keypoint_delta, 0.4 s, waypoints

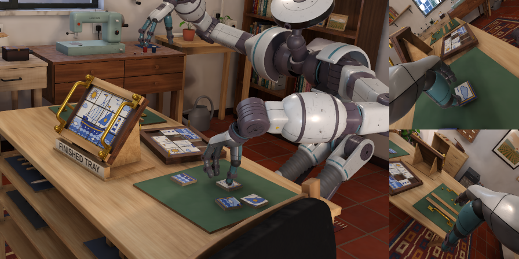R -126 399 2285, 0 100 0, -73 0 -68, 119, tips 21 -14 152, 30 130 154, 6 130 155. L 132 648 1487, -1 100 0, 64 1 -77, 44, tips 21 -26 154, 30 -90 154, 6 -90 154. Base. Camera 693, 2 32 95, 100 -8 0

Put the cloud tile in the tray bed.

R498500499503499500501501502t500500500i500500500m500500500 L516502497498499504504499498t500500500i500501500m500500500 B500500500
